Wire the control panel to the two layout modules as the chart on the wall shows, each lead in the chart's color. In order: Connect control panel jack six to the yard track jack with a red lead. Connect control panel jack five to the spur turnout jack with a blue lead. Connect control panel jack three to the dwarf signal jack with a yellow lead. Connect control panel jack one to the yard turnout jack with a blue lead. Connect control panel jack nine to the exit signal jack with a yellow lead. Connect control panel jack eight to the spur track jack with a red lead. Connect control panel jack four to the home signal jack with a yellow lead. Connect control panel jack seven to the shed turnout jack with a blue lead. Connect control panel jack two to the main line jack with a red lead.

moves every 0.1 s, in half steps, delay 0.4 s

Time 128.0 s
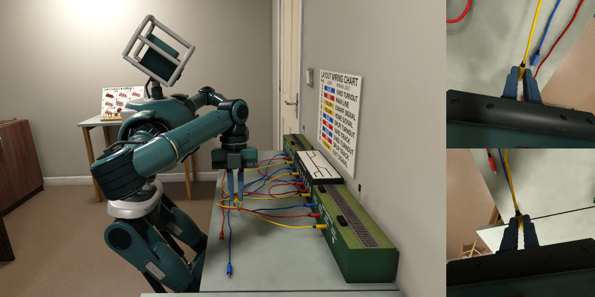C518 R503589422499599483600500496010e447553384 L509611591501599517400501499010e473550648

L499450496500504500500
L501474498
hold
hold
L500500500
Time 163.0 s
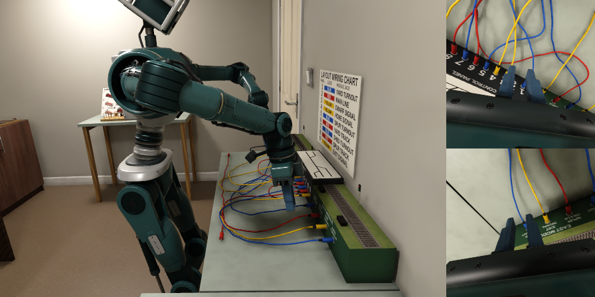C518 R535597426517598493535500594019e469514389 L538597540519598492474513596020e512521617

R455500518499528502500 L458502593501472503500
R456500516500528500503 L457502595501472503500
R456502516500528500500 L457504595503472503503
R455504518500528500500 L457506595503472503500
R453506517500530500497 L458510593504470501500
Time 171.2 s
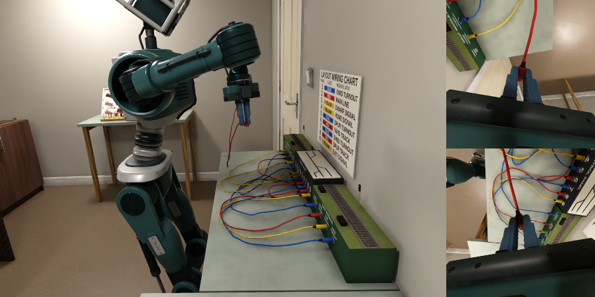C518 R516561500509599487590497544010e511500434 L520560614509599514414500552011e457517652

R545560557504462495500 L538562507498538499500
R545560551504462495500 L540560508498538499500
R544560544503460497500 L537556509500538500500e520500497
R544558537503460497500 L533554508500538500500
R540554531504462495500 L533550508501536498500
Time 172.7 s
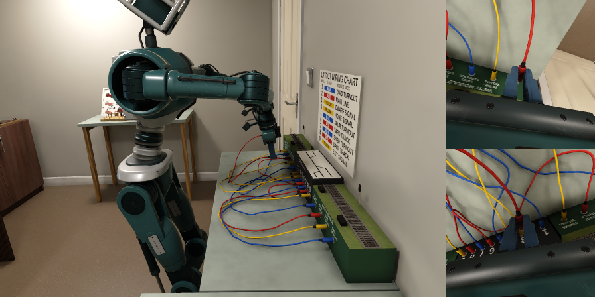C518 R545604536517598512507487599010e518528461 L548605620517598499501500600011e474524648

R542524500 L542528496
R539512499 L537516497
R530504500 L529508496
R520500499 L520502499
R511500500 L511500500
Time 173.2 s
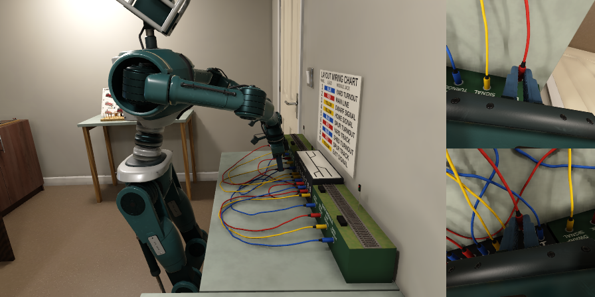C518 R554618539517598512504487599010e516537469 L557618621517599499504500600011e486529641

R506502500 L506500500
hold
hold
hold
R503498499 L501498498
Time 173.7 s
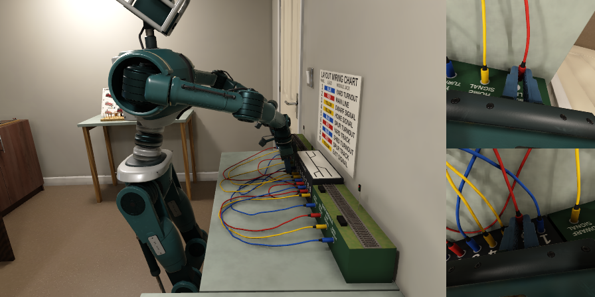C518 R560619539518598513504487599010e515538471 L564620621517599499504500600011e490531639

R507498498 L503498497
hold
hold
hold
L502500501
R499498502 L504500501
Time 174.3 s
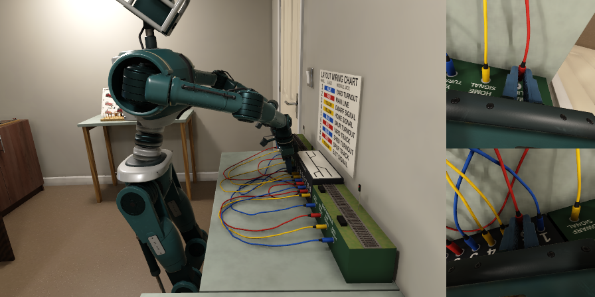C518 R561619538518598513504487599010e515538471 L564619620517599499504500600011e490531638

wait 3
R502502501
R504502501 L502498501
R504502501 L504498501
R504500499 L506500500
R506500500 L507500498
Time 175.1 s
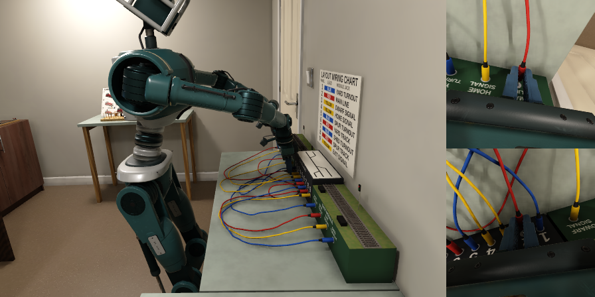C518 R561619539518598513504487599010e515538472 L565619620517599499504500600011e491531638

R508500501 L506500500
L504500499
hold
hold
R503500499
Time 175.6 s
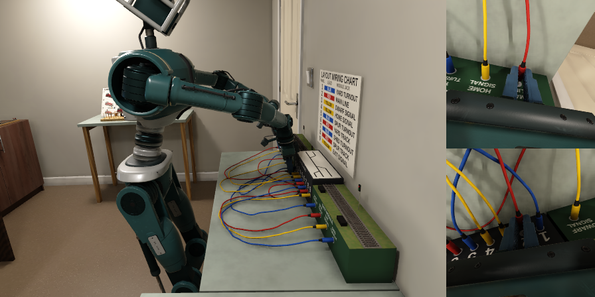C518 R562619539517598512504487599010e515539473 L566619621517599499504500600011e492531637

R498500499
hold
R498500499
hold
hold
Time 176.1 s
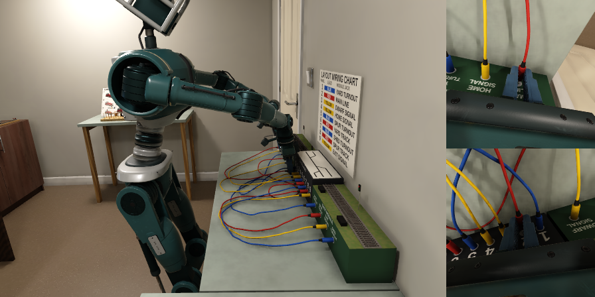C518 R562619539518598513504487599010e515539472 L566619620517599499504500600011e492531637

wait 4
R502500501
R504500499
R506500500
hold
hold
hold
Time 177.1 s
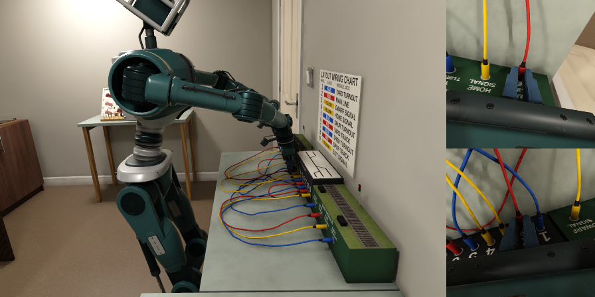C518 R562619539518598513504487599010e515539472 L566619620517599499504500600011e492531637

R506500500 L506500500
R509500499 L511500500
R513502498 L515500499
R518502498 L515500499
R515502499 L515500499
R518504498 L517500500
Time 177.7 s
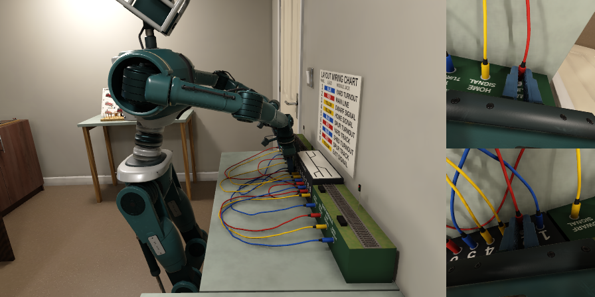C518 R562619539517598512504487599010e515539473 L566619620517599499504500600011e492531637

R520504499 L519502501
R520504499 L519502501
hold
L513502500
hold
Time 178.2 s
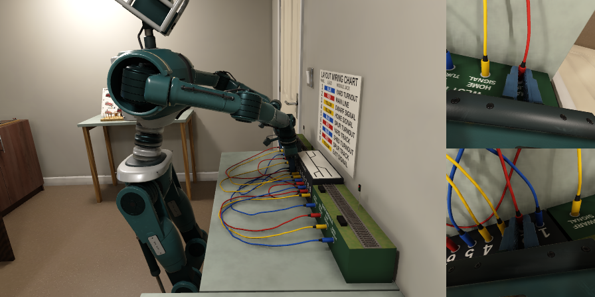C518 R564619538517598513504487599010e514539475 L568619620516599499504500600011e494532635

hold
R506502500 L508502501
R502502501 L504502501
R497502501 L500500500
L498500499
R496500501 L498500499
hold
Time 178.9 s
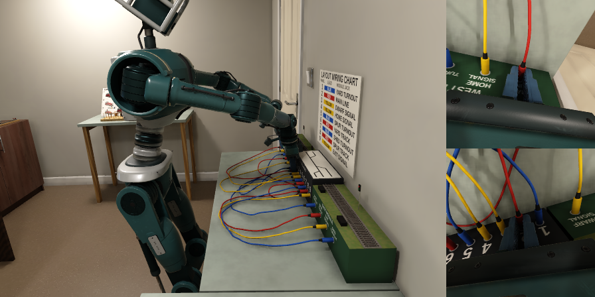C518 R565619538517598512504487599010e514539474 L569619620516599499504500600011e494532635

hold
hold
hold
R496500501500500500515 L496500501500500500515
R496500501500500500509 L496500501500500500509
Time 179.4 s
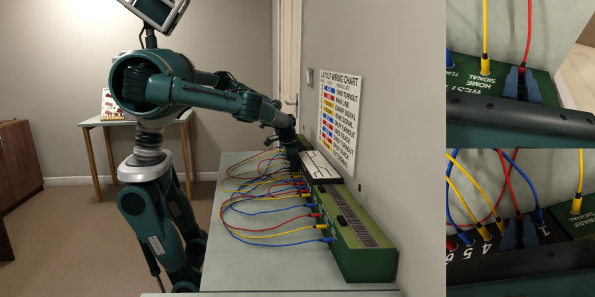C518 R565619538518598513504486599010e515539474 L569619620517599499504500600011e493532636

hold
hold
hold
hold
R495484496 L496482499
R486464491 L490462498
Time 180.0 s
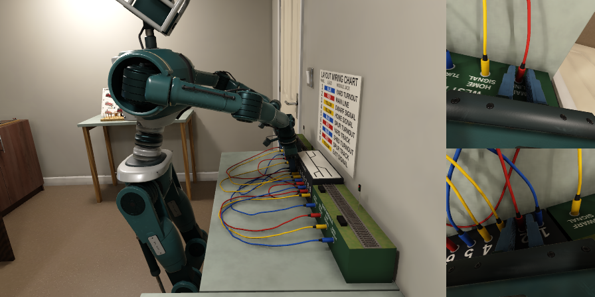C518 R564619539518598513504486599019e515539474 L568619620517599499504500600020e493532636

R470440476497500501500 L474440495
R456428463496500501507 L458426491500500500507
R452428451493500502500 L452426491
R452436444491500501515 L450436490500500500513
R452442438491500501500 L454444487
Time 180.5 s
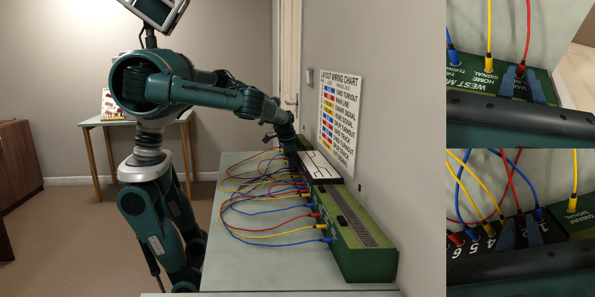C518 R561612536518598512504487599019e517534467 L565612620517598499504500600020e489528639

R451448435493500502510 L454448485499500502510
R452452427493500502500e489452432 L453450483e478492509
R450456422493500502508 L451454482499500502508e462482518
R446460421493500502500 L449458482
R446462421493500502505 L449464477500500500505
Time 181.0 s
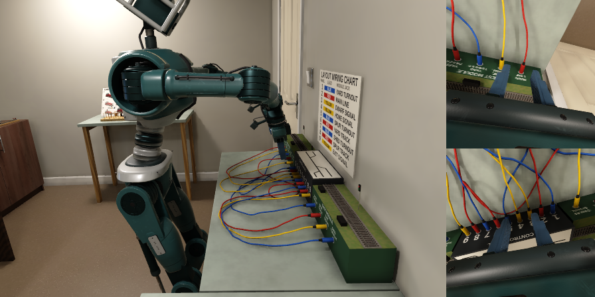C518 R548595521518598506504493600045e517520449 L552595617518598499504500600045e476522647

R453468425495500502500 L456472480
R459476432495500502500 L465476485
R470484449 L476482489
R482488468 L486490493
R493494485 L493496495
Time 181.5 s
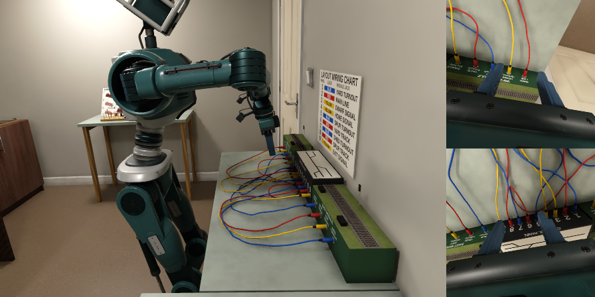C518 R535584501518598501504498600058e511510429 L539584611517598499504500600058e466519651

R498498495497500501505 L498500499498500499505
L500500500
R499500502500500500500
R500500500500500500497 L500500500499500502497
hold
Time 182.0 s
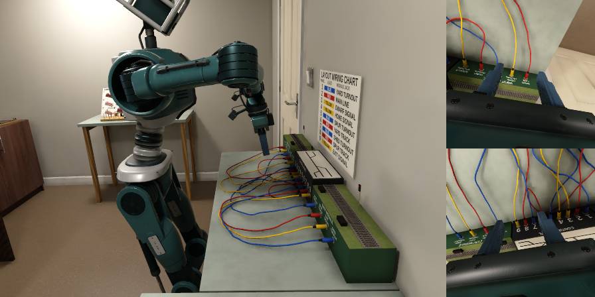C518 R530581493517598499504500600062e507508422 L536581610518598499504500600060e463518651

hold
hold
hold
hold
hold
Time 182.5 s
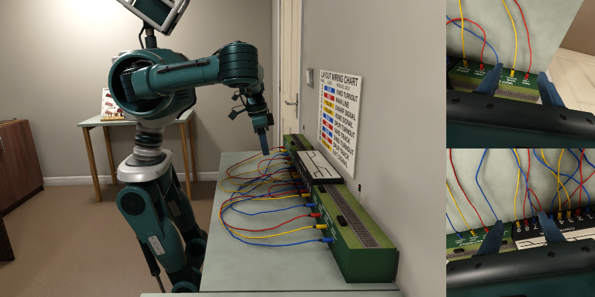C518 R530581493517598499504501600060e507508422 L536581610517599498504501600060e464518651

hold
hold
hold
hold
hold
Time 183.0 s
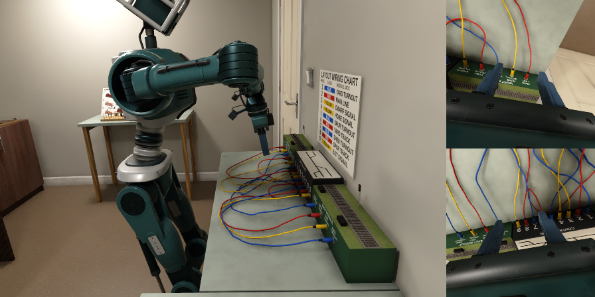C518 R530581493517598499504501600060e507508422 L536581610517599498504501600060e464518651

hold
hold
hold
hold
hold
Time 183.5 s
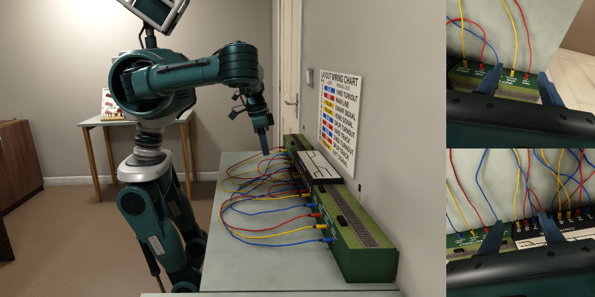C518 R530581493517598499504501600060e507508422 L536581610517599498504501600060e464518651

done
